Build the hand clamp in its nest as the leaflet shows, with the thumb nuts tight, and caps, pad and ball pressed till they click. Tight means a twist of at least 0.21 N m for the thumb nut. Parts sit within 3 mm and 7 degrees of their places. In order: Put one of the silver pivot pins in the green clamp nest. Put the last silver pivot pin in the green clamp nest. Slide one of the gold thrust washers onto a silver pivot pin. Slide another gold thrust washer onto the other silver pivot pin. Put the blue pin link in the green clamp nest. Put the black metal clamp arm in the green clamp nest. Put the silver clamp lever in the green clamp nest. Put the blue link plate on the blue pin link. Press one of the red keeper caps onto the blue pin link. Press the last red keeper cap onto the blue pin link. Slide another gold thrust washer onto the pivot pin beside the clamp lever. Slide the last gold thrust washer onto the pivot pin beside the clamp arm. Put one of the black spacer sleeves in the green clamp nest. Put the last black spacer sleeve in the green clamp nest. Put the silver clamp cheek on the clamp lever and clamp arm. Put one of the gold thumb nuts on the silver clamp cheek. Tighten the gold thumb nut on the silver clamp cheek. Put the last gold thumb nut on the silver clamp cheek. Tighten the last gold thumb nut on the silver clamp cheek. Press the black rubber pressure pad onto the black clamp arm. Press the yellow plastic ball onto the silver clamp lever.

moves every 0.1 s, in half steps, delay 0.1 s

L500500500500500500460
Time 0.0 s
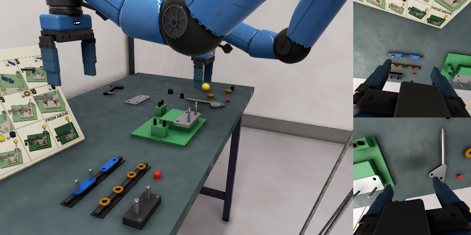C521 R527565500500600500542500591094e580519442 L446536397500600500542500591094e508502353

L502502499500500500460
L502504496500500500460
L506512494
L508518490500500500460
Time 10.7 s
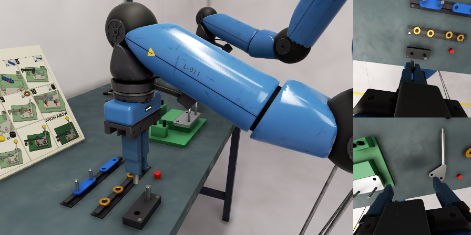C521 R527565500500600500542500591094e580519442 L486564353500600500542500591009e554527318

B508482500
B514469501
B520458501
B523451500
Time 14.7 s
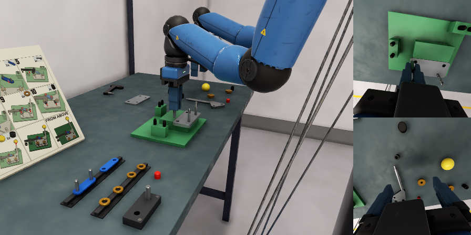C521 R526565547500600500542500591094e579519489 L502571450500600499542500591009e545524384

hold
hold
hold
L503500501
L504502502
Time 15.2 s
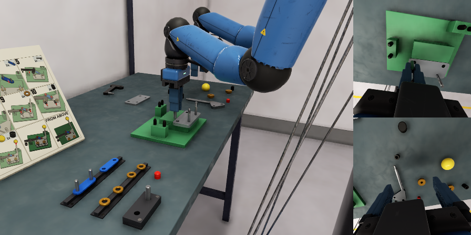C521 R526565547500600500542500591094e579519489 L502572451500600500542500591009e545524384

L507504503
L508504502
L508504502
L506502501
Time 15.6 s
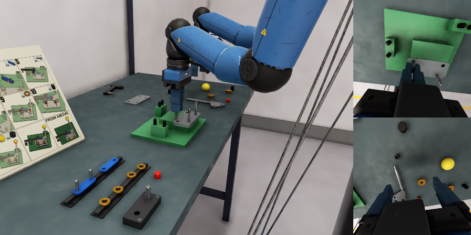C521 R526565547500600500542500591094e579519489 L504573451500600500542500591009e546524384

hold
L502500499
hold
hold
L504500502
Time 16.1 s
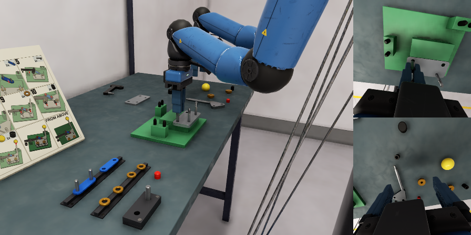C521 R526565547500600500542500591094e579519489 L504573452500600500542500591009e546524384

L505502504
L504502502
hold
hold
hold
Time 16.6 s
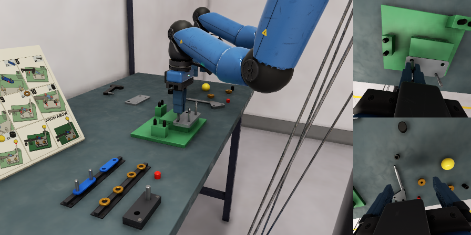C521 R526565547500600500542500591094e579519489 L505574452500600500542500591009e546524384

L499500498
L497500499
L497502499
L497504499
L500506500
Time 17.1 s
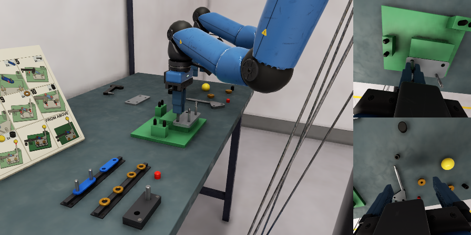C521 R526565547500600500542500591094e579519489 L505574452500600500542500591009e546524384

hold
L500504500
L500506500
L500506500
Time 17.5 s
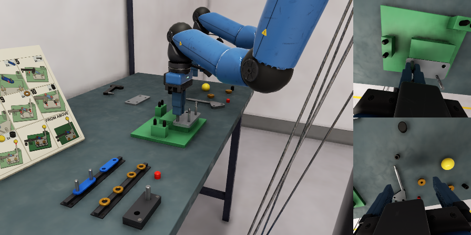C521 R526565547500600500542500591094e579519489 L504575452500600500542500591009e546524384

L502504499
L501504497
L499506498
L500506500
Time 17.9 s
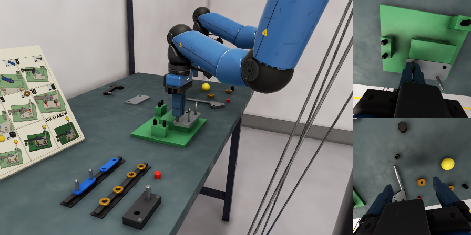C521 R526565547500600500542500591094e579519489 L505577452500600500542500591009e546524384

L502504499
L502506499
L502508499
L500500500
hold
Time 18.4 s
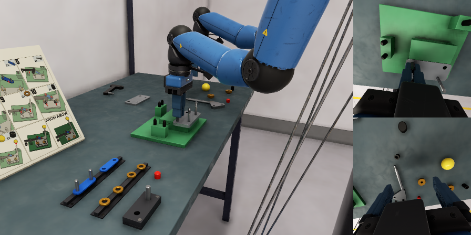C521 R527565547500600500542500591094e579519489 L505577452500600500542500591009e546524384

hold
hold
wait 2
L500500500500500500521
hold
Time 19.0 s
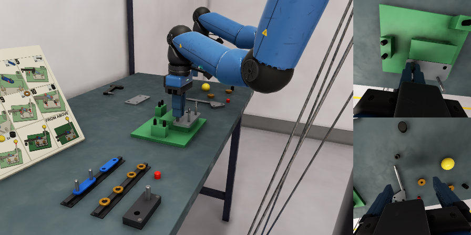C521 R527565547500600500542500591094e579519489 L505577452500600500542500591009e546524384

hold
hold
hold
hold
hold
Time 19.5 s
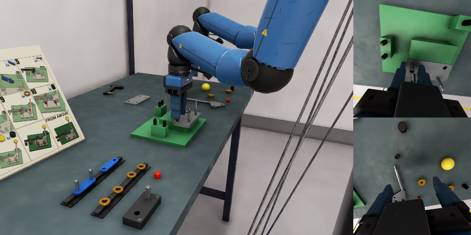C521 R526565547500600500542500591094e579519489 L504577452500600500542500591030e546524384

hold
L501494502
L501486502
L500476500
L499466496
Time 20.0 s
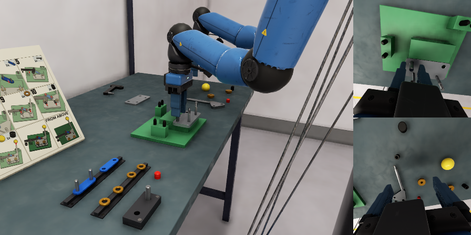C521 R526565547500600500542500591094e579519489 L505575452500600500542500591030e546524384

L496458483
L494456468
L491470446
L489486428
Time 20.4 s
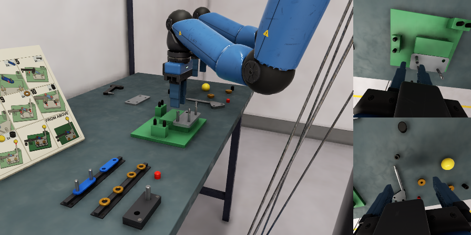C521 R526565547500600500542500591094e579519489 L503566447500600500542500591030e546524383

L486496416
L482500411
L484500410
L487500411
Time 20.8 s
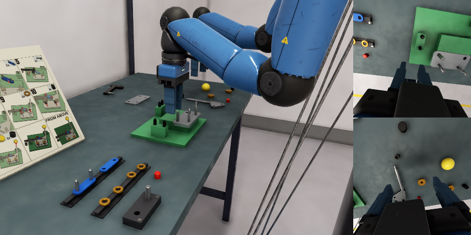C521 R526565547500600500542500591094e579519489 L500565429500600500542500591030e551527372

L485500412
L485502414
L485504414
L482504414
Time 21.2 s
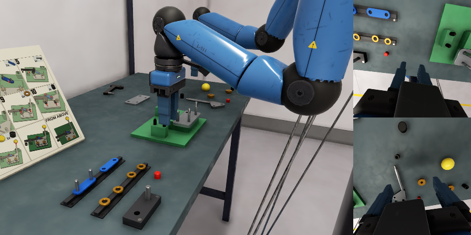C521 R526565547500600500542500591094e579519489 L497565409500600501542499591030e558527364

L482504414
L484506413
L485506414
L485506414
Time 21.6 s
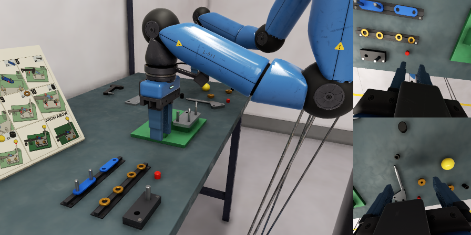C521 R526565547500600500542500591094e579519489 L494566390500600501542499591030e565527360

L485512419
L487522425
L489532436
L492538448
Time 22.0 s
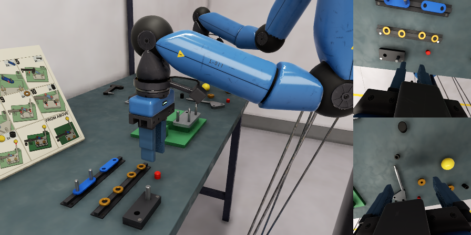C521 R526565547500600500542500591094e579519489 L491570373500600501542499591030e568527361

L495536463
L495530474
L496522483
L498512489
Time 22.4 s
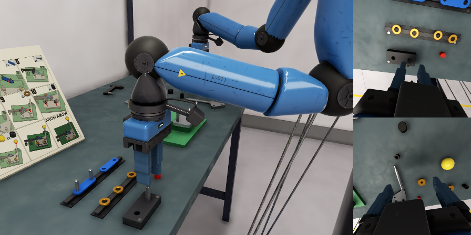C521 R526565547500600500542500591094e579519489 L490577366500600500542500591030e569527362

L501506494500502500500
hold
L500500500
hold
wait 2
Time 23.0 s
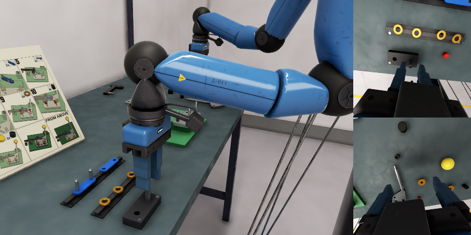C521 R526565547500600500542500591094e579519489 L490579365500600500543500590030e569527363

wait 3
L501504497
L499512496
L499518496
L499520496
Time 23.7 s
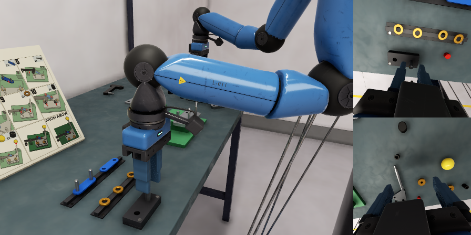C521 R526565547500600500542500591094e579519489 L490580364500600500543500590030e569527363

L499518496
L499516498
hold
hold
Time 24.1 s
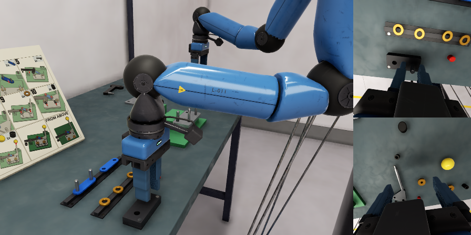C521 R526565547500600500542500591094e579519489 L490584363500600500543500590030e569527363

hold
L502500499500500500494
hold
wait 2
L500500500500500500494
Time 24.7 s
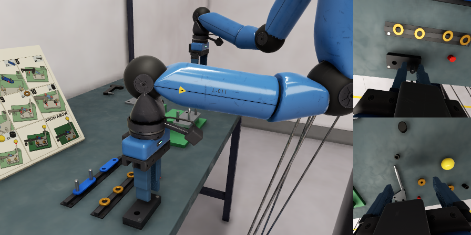C521 R526565547500600500542500591094e579519489 L490584363500600500543500590024e569527363

hold
L500498500500500500494
hold
L500500500500500500495
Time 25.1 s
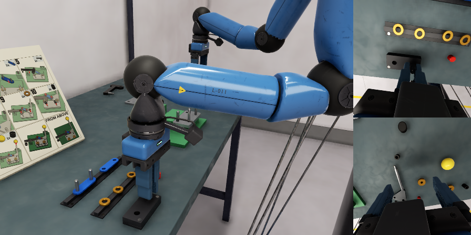C521 R526565547500600500542500591094e579519489 L490584363500600500543500590014e569527363

hold
L500500500500500500497
hold
hold
hold
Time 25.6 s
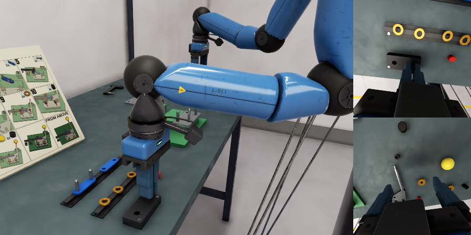C521 R526565547500600500542500591094e579519489 L490584363500600500543500590009e569527363

L501496497
L501488497
L499478498
L497468499
L500458500
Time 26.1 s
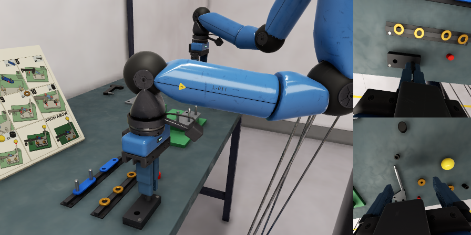C521 R526565547500600500542500591094e579519489 L490582363500600500543499590009e569527363

L502450503
L503450522
L503458546
L506472568
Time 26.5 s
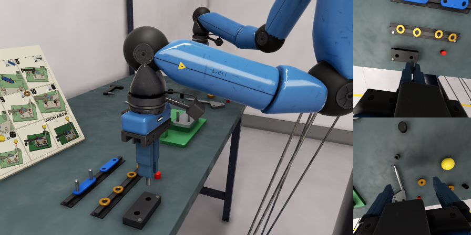C521 R526565547500600500542500591094e579519489 L490572365500600500543500590009e568527362

L507484584
L504490590
L501492593
L501492593
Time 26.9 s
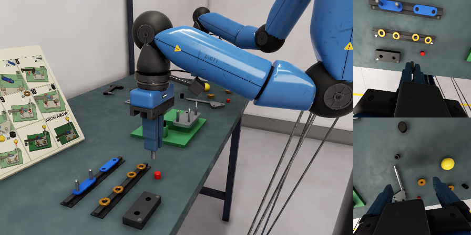C521 R527565547500600500542500591094e579519489 L491567382500600500543500590009e565527361

L505492592
L505494595
L506496597
L505494595
